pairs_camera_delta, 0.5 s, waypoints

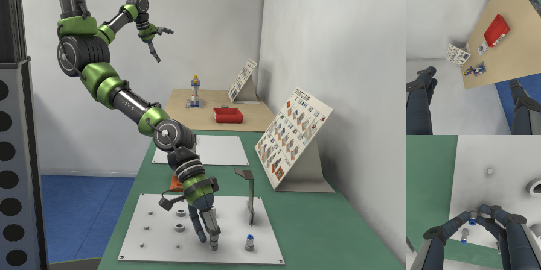R 17 227 820, 24 93 28, -37 -17 91, 12, tips 0 -14 145, 12 19 147, -12 10 147. L -185 -424 1754, 53 31 79, -35 93 -13, 126, tips 0 75 145, 12 -74 147, -12 -74 147. Base. Camera 1282, 4 -96 -28

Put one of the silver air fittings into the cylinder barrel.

R: position x=+26 y=-25 z=-1 rotation rx=-0.1 ry=+0.0 rz=-0.1 grip=-12 thumb thumb_x=+0 thumb_y=+6 thumb_z=-2 index index_x=+0 index_y=+0 index_z=+0 middle middle_x=+0 middle_y=-11 middle_z=-5 | L: position x=+0 y=+0 z=+0 | base forward=+0 left=+0 turn_left=+0.0
